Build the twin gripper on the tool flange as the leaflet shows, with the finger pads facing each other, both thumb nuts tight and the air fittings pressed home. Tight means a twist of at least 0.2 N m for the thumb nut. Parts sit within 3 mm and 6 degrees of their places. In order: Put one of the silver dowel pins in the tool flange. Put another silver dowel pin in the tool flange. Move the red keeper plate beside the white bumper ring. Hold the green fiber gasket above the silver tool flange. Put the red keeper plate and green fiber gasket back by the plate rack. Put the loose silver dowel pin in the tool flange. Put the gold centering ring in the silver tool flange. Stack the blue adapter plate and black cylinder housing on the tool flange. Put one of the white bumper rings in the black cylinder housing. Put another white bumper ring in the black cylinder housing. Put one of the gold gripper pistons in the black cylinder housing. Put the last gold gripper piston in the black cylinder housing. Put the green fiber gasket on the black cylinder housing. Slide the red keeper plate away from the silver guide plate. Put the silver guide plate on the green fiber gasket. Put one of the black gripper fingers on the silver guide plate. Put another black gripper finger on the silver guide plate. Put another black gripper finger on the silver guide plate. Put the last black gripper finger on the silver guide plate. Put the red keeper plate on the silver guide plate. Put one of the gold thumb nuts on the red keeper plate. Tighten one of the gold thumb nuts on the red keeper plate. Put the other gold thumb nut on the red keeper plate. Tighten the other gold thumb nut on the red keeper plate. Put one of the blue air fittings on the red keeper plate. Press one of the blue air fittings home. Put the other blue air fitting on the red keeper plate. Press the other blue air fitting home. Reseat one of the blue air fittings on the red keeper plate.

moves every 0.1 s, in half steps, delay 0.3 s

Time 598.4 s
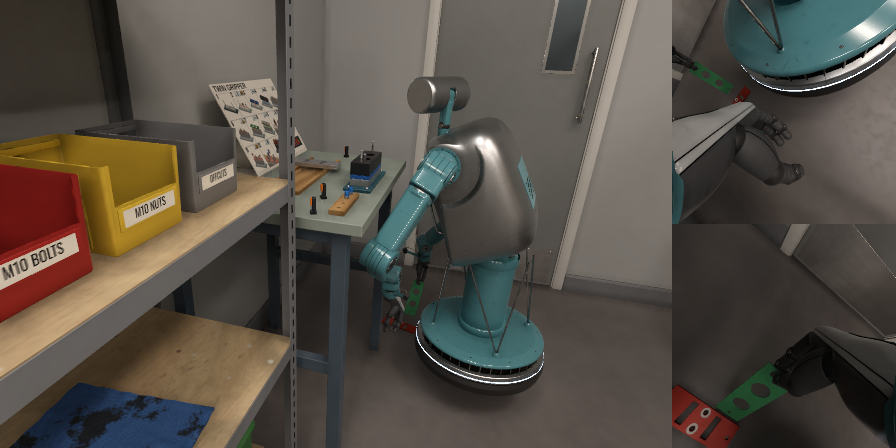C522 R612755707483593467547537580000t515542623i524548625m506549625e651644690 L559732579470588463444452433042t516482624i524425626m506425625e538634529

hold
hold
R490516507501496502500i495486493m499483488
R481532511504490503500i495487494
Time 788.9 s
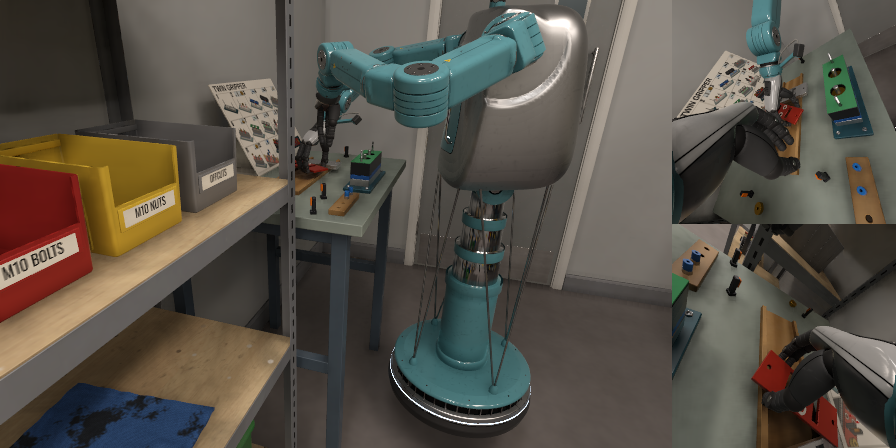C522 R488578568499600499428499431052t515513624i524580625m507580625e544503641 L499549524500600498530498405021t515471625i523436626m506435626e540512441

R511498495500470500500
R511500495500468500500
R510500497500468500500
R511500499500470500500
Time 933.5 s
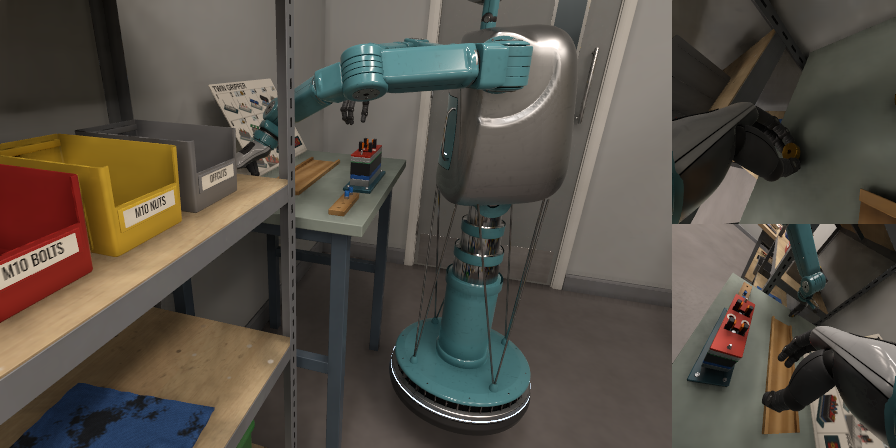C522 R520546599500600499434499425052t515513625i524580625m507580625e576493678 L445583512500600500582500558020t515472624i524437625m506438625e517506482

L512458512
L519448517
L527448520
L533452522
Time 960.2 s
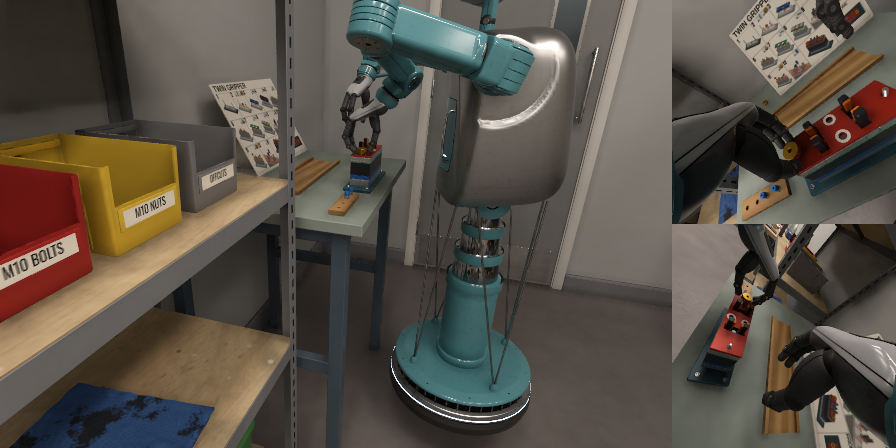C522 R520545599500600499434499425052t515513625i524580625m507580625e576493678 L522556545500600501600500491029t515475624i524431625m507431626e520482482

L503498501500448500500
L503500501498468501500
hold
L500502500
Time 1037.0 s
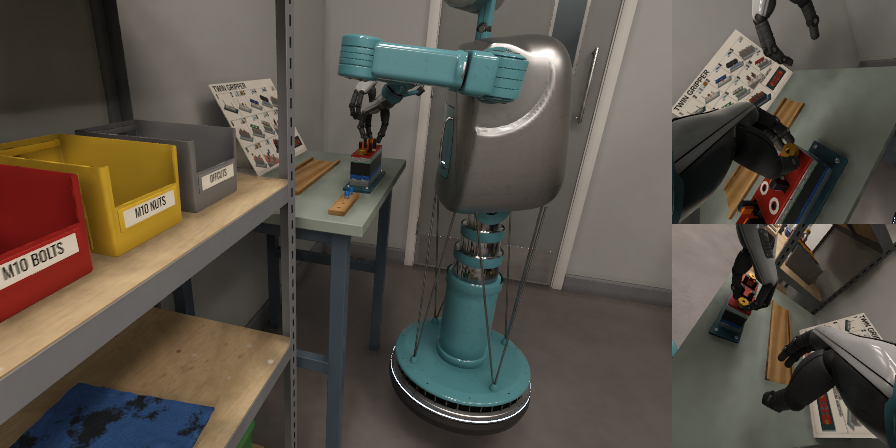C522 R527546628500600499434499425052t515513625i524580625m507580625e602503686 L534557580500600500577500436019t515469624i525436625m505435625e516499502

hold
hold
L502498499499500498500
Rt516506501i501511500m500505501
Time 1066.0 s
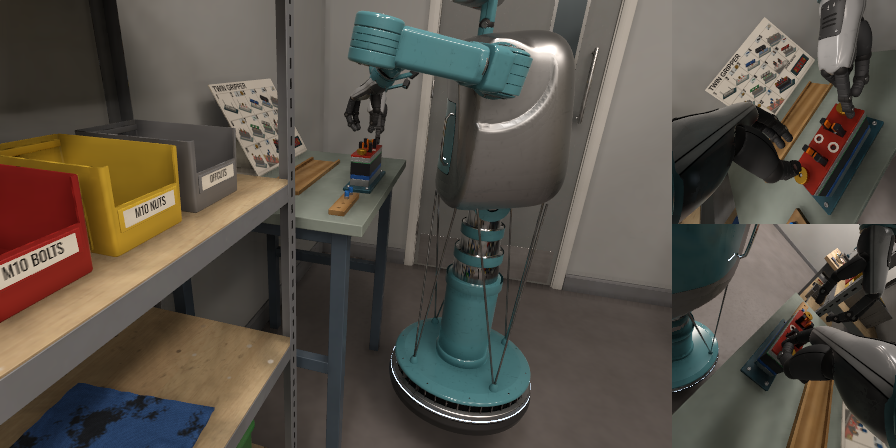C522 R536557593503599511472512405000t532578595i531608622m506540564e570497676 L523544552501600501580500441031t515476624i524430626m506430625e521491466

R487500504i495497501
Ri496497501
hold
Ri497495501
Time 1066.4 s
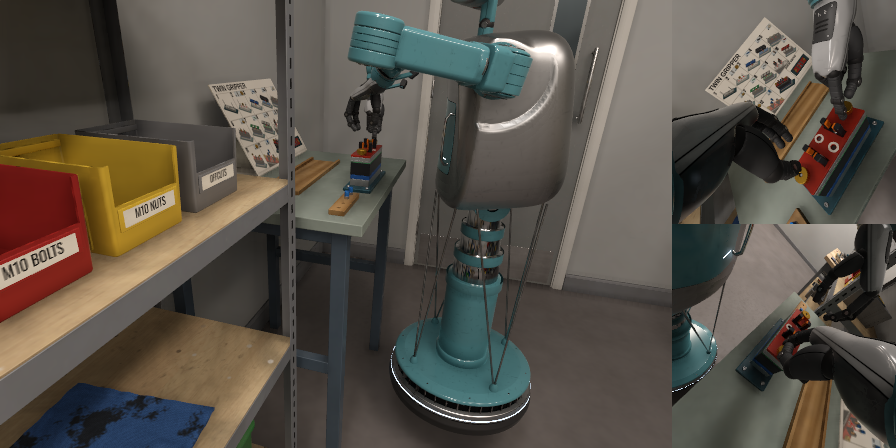C522 R534557592502599511472512405000t532578595i529611621m506540564e568497675 L523544552501600501580500441031t515476624i524430626m506430625e521491466

Ri498494502
hold
R495500504i499494502
R492500506i500493502
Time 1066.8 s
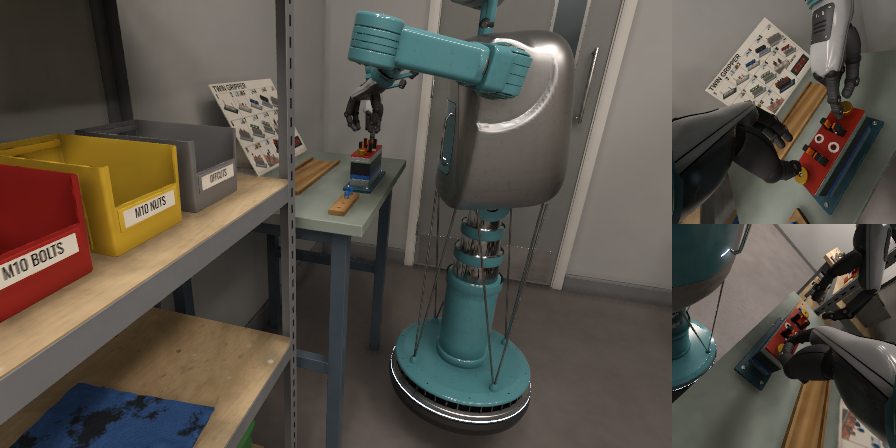C522 R533557592502599511472512405000t532578595i527612621m506540564e568497675 L523544552501600501580500441031t515476624i524430626m506430625e521491466

R491500509
R490502511
R493502512i500492503
R495500513
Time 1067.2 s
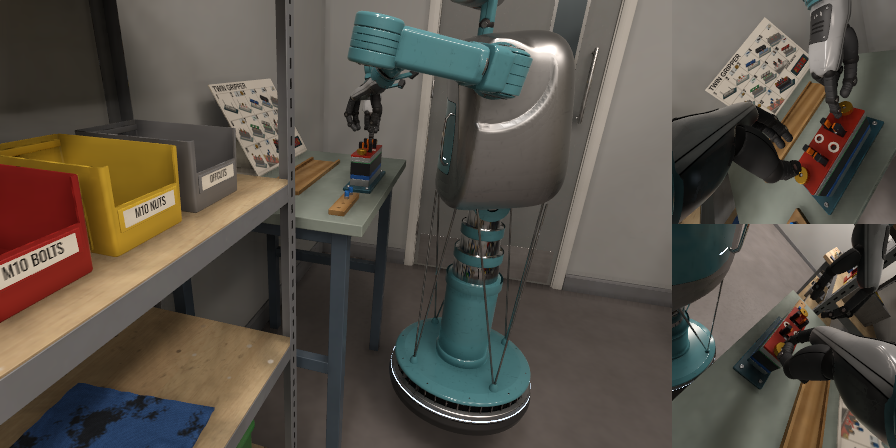C522 R532557593502599511472512405000t532578595i528611620m506540564e568497675 L523544552501600501580500441031t515476624i524430626m506430625e521491466

R498500514
R500502513i500491503
R502502514
R504502513i501491503
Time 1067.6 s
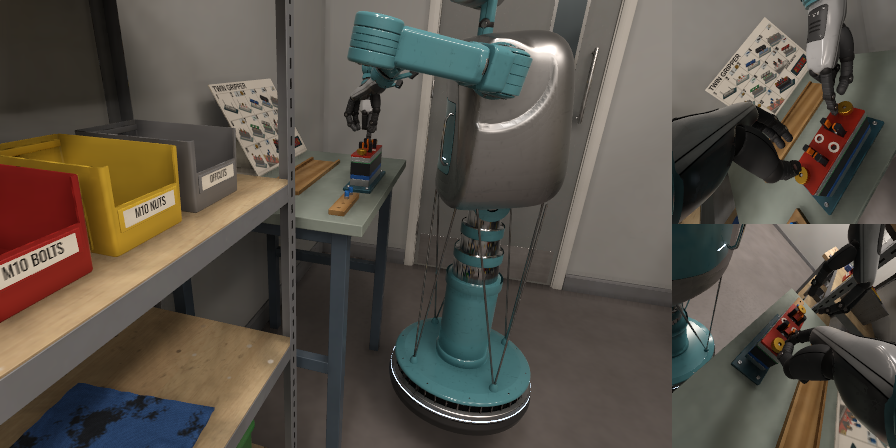C522 R531557595502599511471511405000t532578595i528612621m506540564e569497675 L523544552501600501580500441031t515476624i524430626m506430625e521491466

hold
Ri503497501
Ri503498501
Ri504501499
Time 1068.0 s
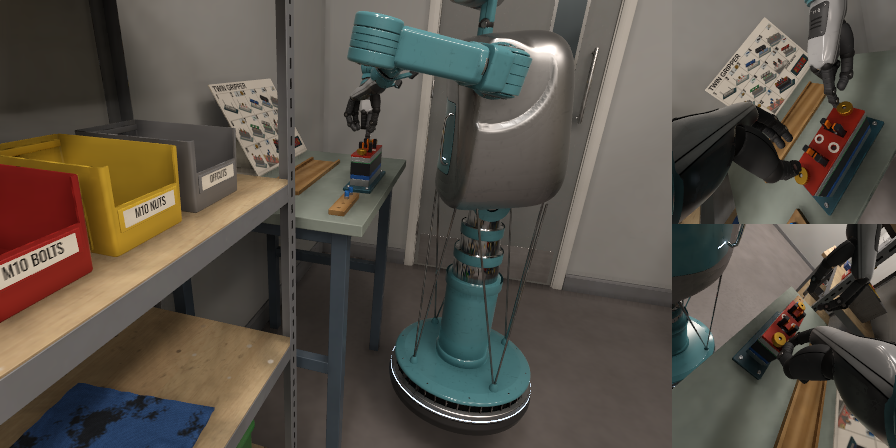C522 R530557597502599511471511405000t532578595i526603624m506540564e571498676 L523544552501600501580500441031t515476624i524430626m506430625e521491466

R504500500i504503499
R506500504i504504498
R508500507i504502499
R510500506i504503499
R513500505i504502499
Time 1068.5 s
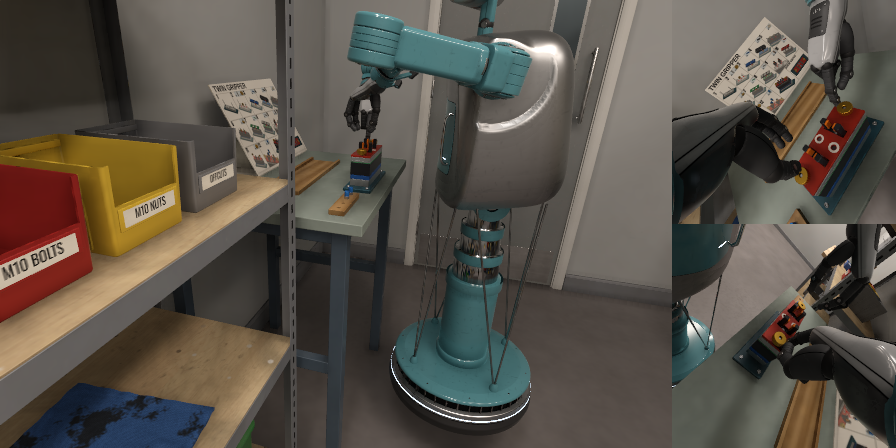C522 R530557598502599511470512405000t532578595i527604623m506540564e571498676 L523544552501600501580500441031t515476624i524430626m506430625e521491466

R515500504i505501500
R517500503i506501500
R519498502
R521498501
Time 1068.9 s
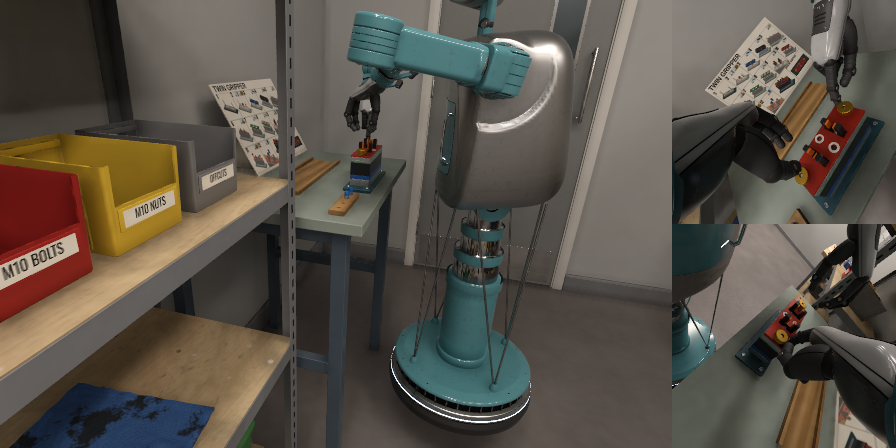C522 R531557599502599512470512405000t532578595i526610621m506540564e573498678 L523544552501600501580500441031t515476624i524430626m506430625e521491466

R521498497i508500499
R520500495i508501499
R514500493i507502499
Ri504505498
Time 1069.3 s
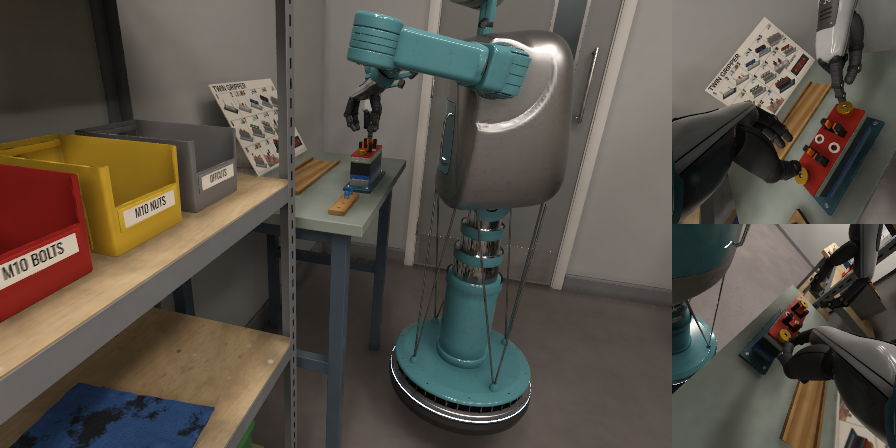C522 R533557601502599512469512406000t532578595i527607623m506540564e575498679 L523544552501600501580500441031t515476624i524430626m506430625e521491466

Ri504505498
hold
hold
R505500493i501506497
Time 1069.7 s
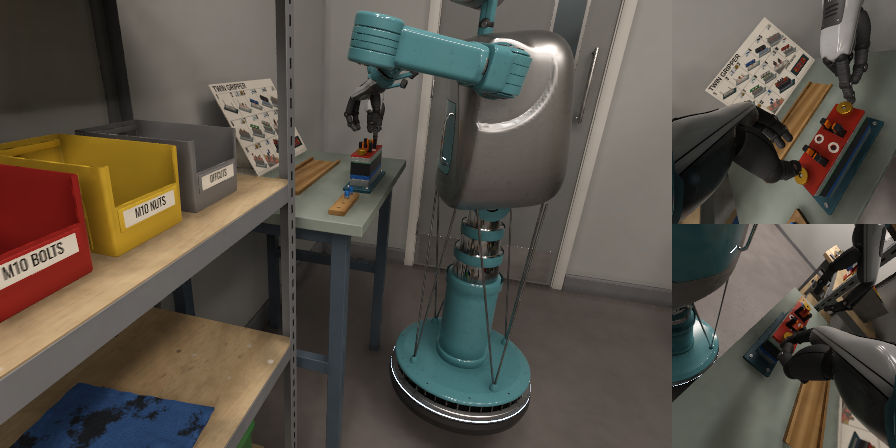C522 R535557600502599512471512405000t532578595i532605623m506540564e576499679 L523544552501600501580500441031t515476624i524430626m506430625e521491466

R509500491i500507497
R511500490i500508497
R510498489i501510496
R507498488i501510496
R506498486i500511496
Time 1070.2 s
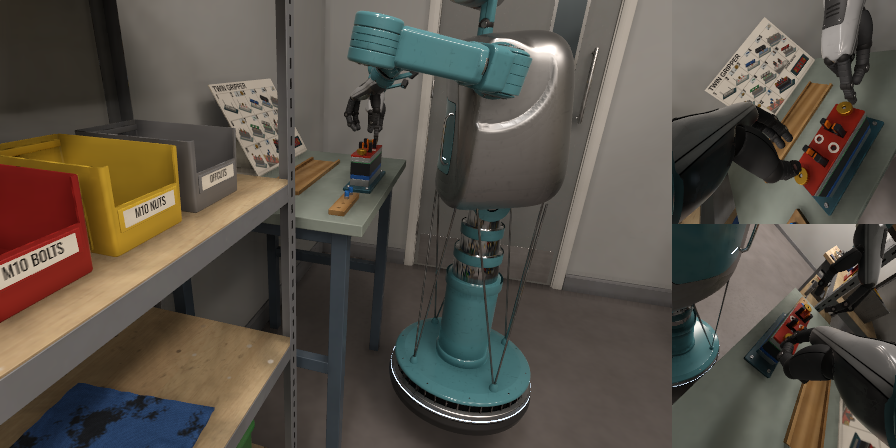C522 R536557600502599512471512405000t532578595i531605623m506540564e576499679 L523544552501600501580500441031t515476624i524430626m506430625e521491466

R504498485i500513495
R501498484i500513495
R500498482i500513494
R498498483i499513494
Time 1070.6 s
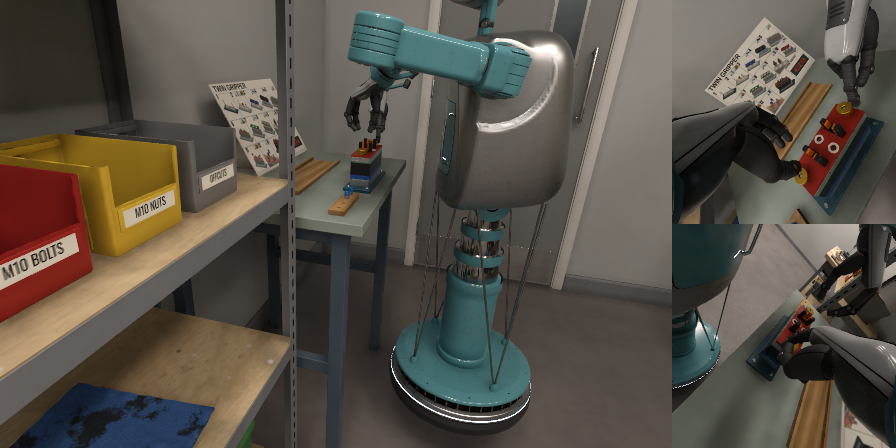C522 R538557598503599512471512405000t532578595i530605623m506540564e575499679 L523544552501600501580500441031t515476624i524430626m506430625e521491466

R497500490
Ri498499501
Ri499494503
Ri500493504
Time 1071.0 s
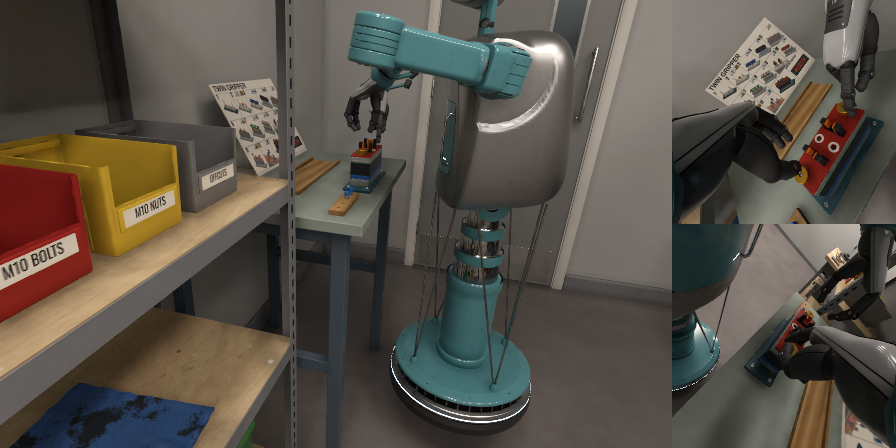C522 R538557595502599512472512405000t532578595i530618617m506540564e573498677 L523544552501600501580500441031t515476624i524430626m506430625e521491466

Ri500493503
R498500501i499493503
R497500499i498494503e497492499
R496500495i498494503
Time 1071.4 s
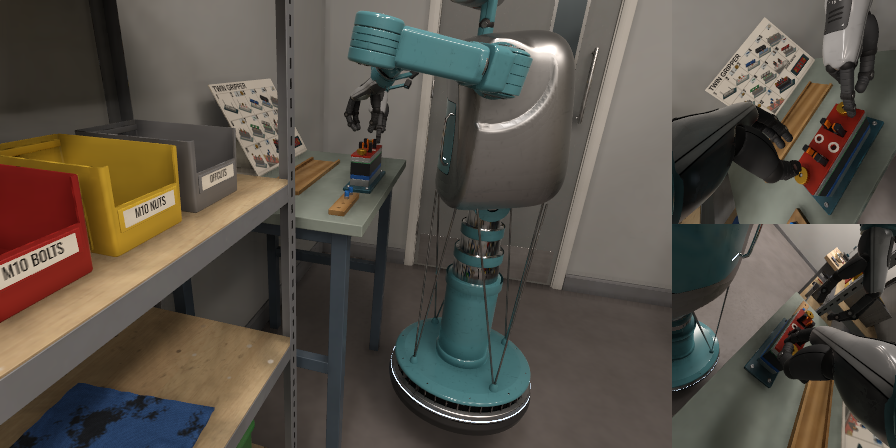C522 R538557595502599511472512405000t532578595i530615619m506540564e572498677 L523544552501600501580500441031t515476624i524430626m506430625e521491466

R495500494i498494502
R492500493i498496501
R490500494i497497501
R488500494
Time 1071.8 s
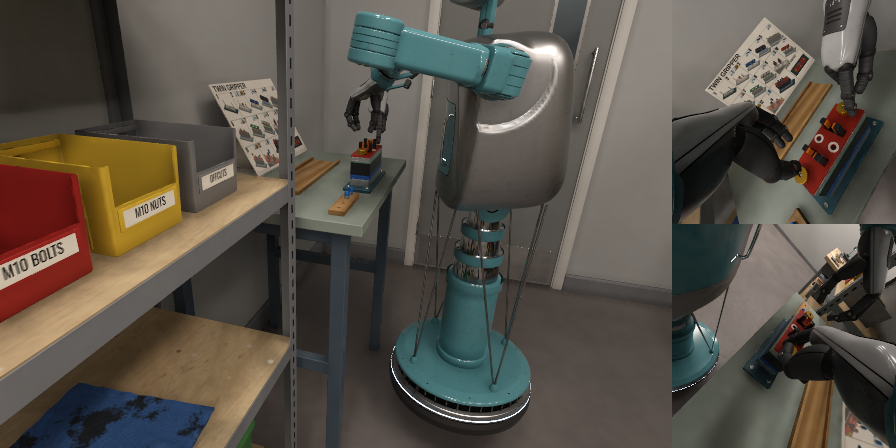C522 R538557594502599511472512405000t532578595i530610622m506540564e572497677 L523544552501600501580500441031t515476624i524430626m506430625e521492466

R488500497
R484500499i496501500
R482500500
R481500502i495502499
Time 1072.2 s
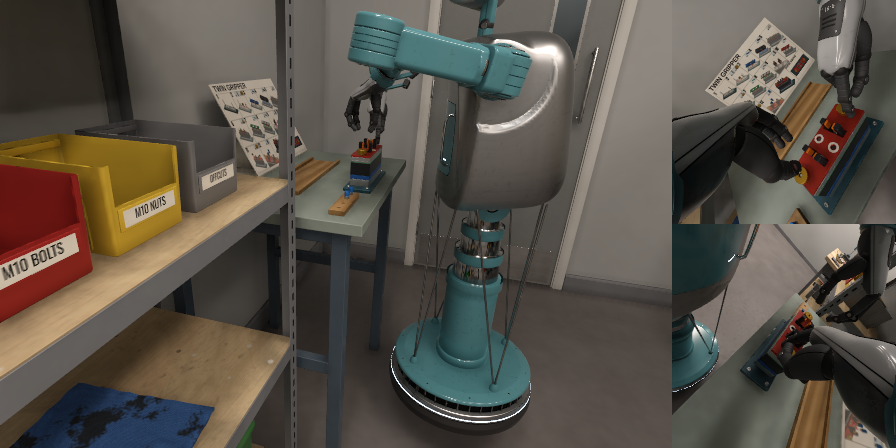C522 R537557593503599511472512405000t532578595i531607623m506540564e569497676 L523544552501600501580500441031t515476624i524430626m506430625e521492466

R488500503i495499500
hold
Ri497496501
hold
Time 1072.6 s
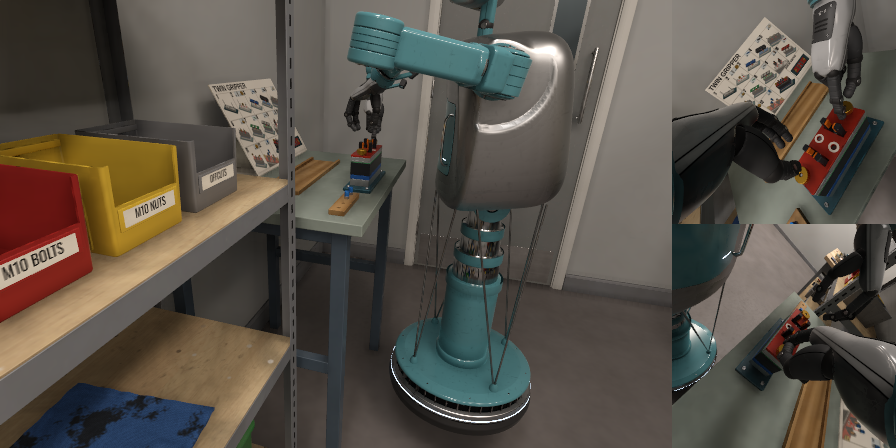C522 R534557592503599511472512405000t532578595i529612621m506540564e568497675 L523544552501600501580500441031t515476624i524430626m506430625e521492466

Ri499495502
R498500501
R496500495
R496492495i499494502
R496480497i500495502
R499472503
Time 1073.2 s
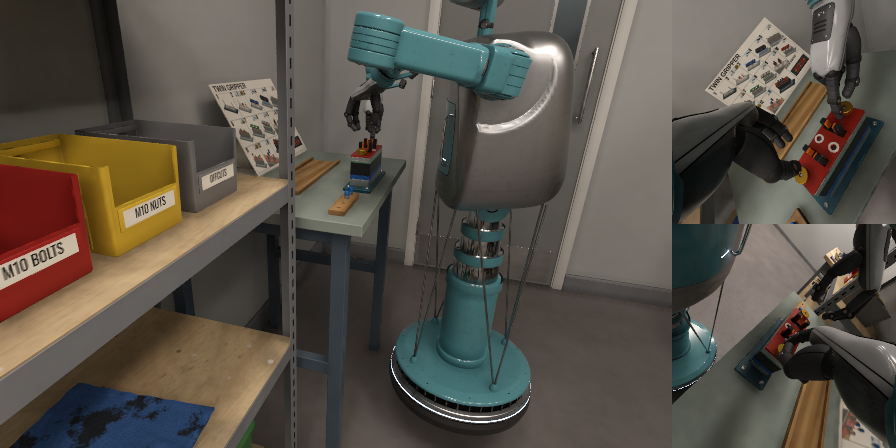C522 R533557592502599511472512405000t532578595i527612620m506540564e568497675 L523544552501600501580500441031t515476624i524430626m506430625e521492466

R502470508i501500500
R501470520i502503499 L502500504
R499472538 L503500512500498500500
R499476554i501503499 L507500523498490501500
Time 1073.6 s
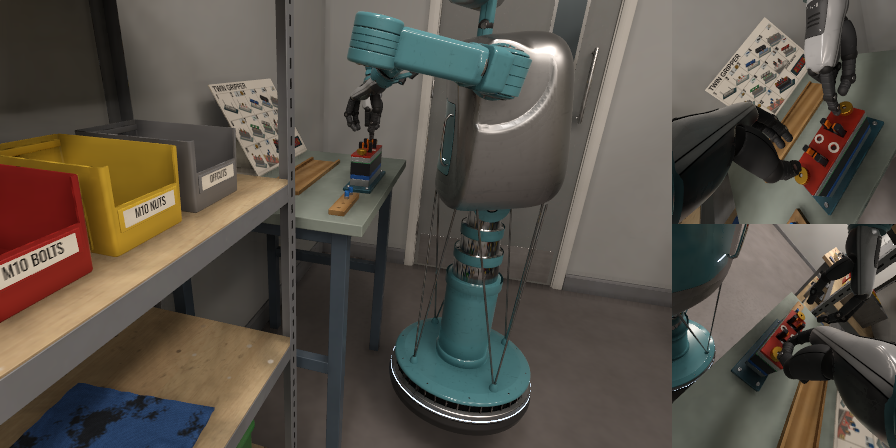C522 R533553592502599511471512405000t532578595i527606623m506540564e567496674 L523544552501600501580500441031t515476624i524430626m506430625e521492466

R498484561 L512500534498478501500
R499490563 L514502538500470500500
R497494563 L512502539500466500500
R496498562 L514502538500466500500
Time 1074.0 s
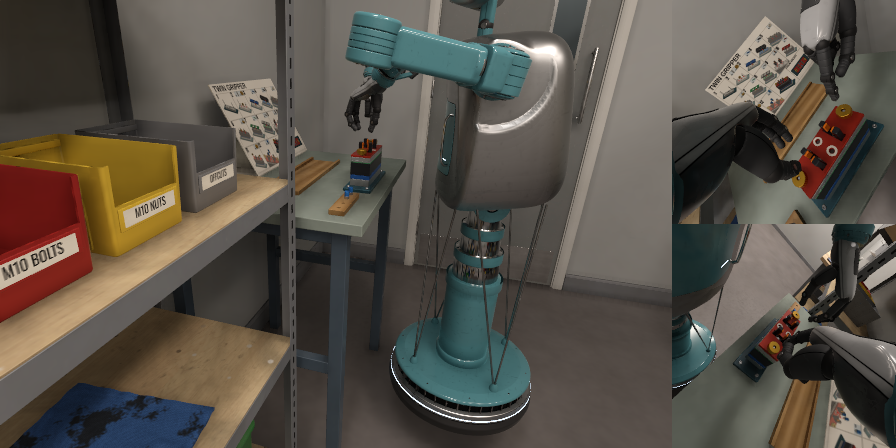C522 R533547599502599511471511405000t532578595i529609622m506540564e575495678 L524544555501600500582500443031t515476624i524430626m506430625e520491471

R496502562 L514504538500468500500
R496504562 L514506538498468501500
R495506563 L514506538498468501500e509486580
R496506557e529504506 L516506537500468500500e517472576
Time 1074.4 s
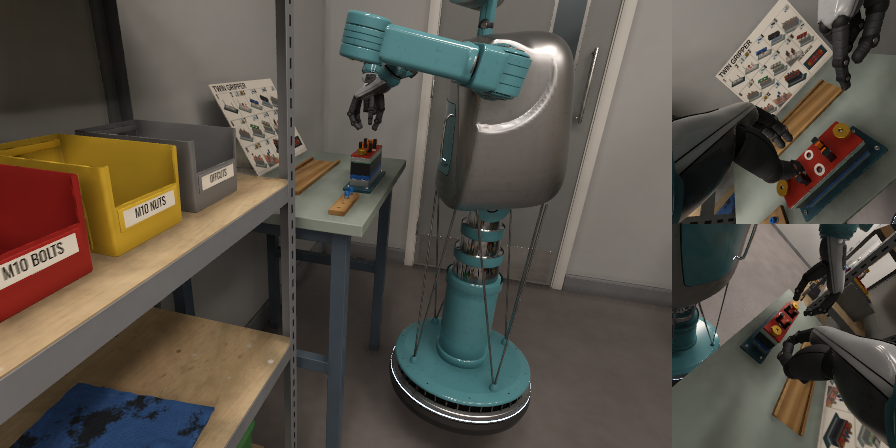C522 R532545613502599511471511405000t532578595i529610621m506540564e585498682 L527544563501600500594500465031t515476624i524430626m506430625e517490488

R497506544 L515508535501468502500
R499504525 L515510535501468502500e520496570
R501504511 L515516535500468500500
L511520532500472500500
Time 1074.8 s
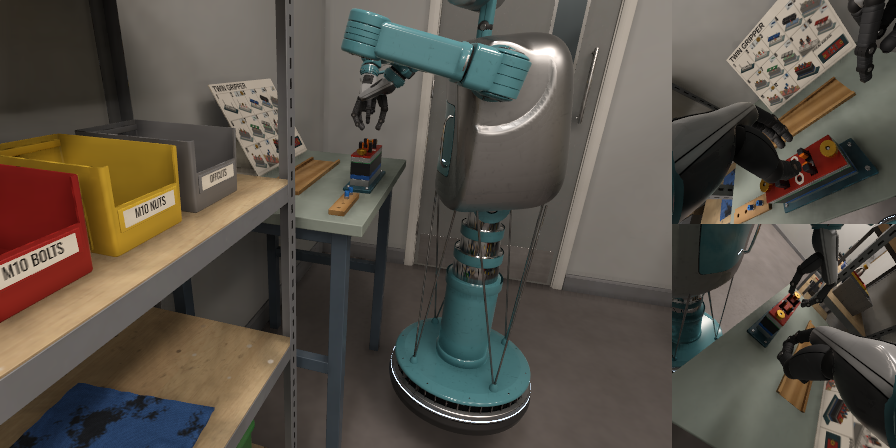C522 R531547626503599511471511405000t532578595i529610621m506540564e593500685 L530546571501600500599499489031t515476624i524430626m506430625e519487505

L509526527500482500500
L506528517500490500500e507530528
L503524507
L502516504
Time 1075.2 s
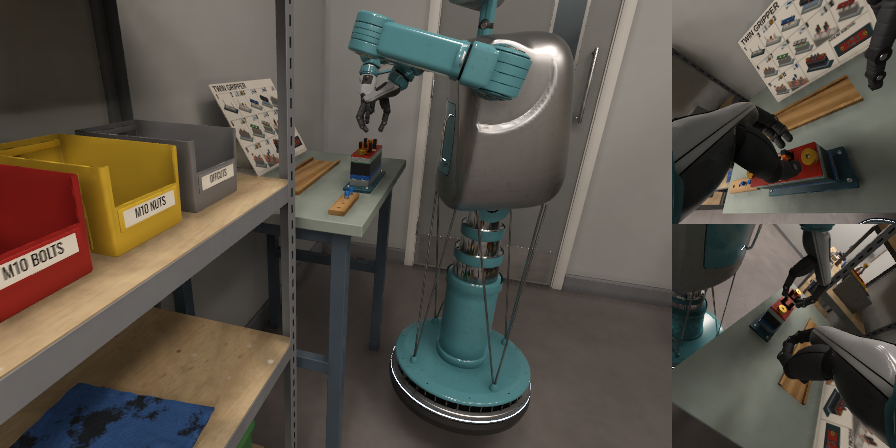C522 R531547630502599511471511405000t532578595i529610621m506540564e595500685 L533549579500600500599500512031t515476624i524430626m506430625e523488519

L501508502
hold
hold
L500506500
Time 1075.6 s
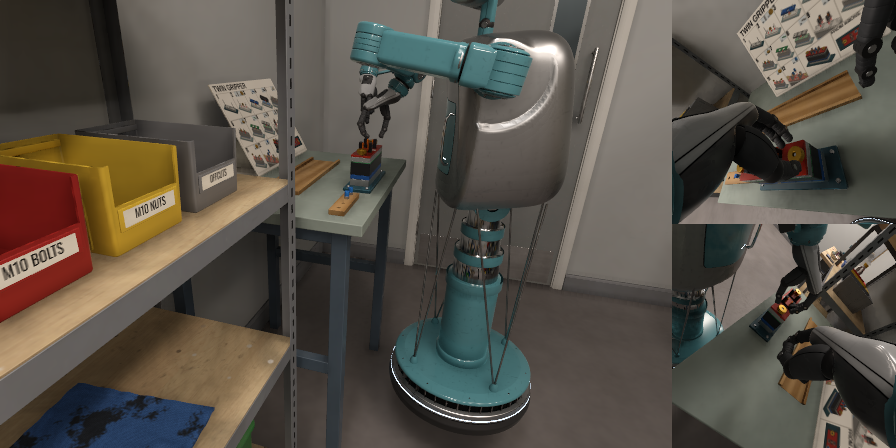C522 R531547630502599511471512405000t532578595i529610621m506540564e595499685 L534554581500600500599500517031t515476624i524430626m506430625e524492523

L499514498
L499516498
L499514498
L500510500
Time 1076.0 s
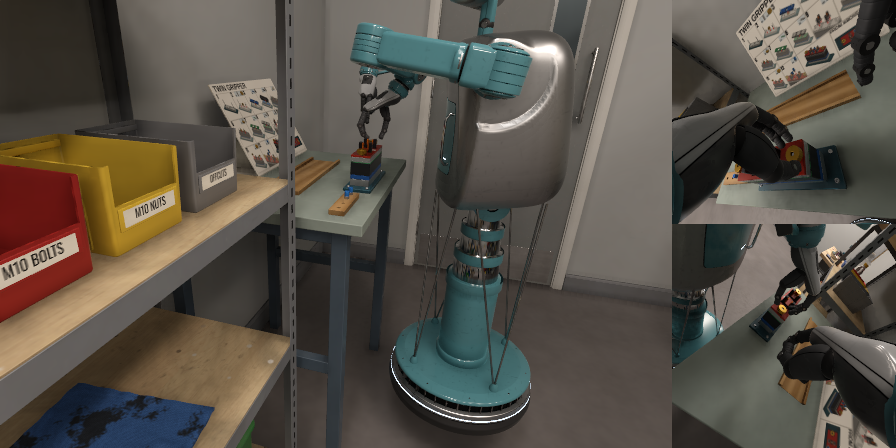C522 R531547630502599511471512405000t532578595i529610621m506540564e595499685 L533555581500600500599500516031t515476624i524430626m506430625e524493523

L500506500e496516500
hold
L498502501
hold
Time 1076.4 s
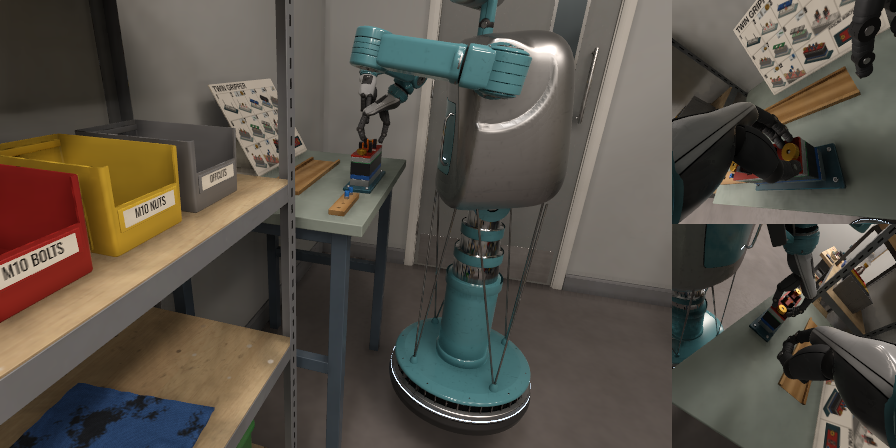C522 R531547630502599511471512405000t532578595i529610621m506540564e594500685 L533558581500600500599500516031t515476624i524430626m506430625e523496523

Lt500498500i500503500m500503500
L500500500t500496500i500506500m500505500
Lm500505500
Lt500496500i500506500m500505500
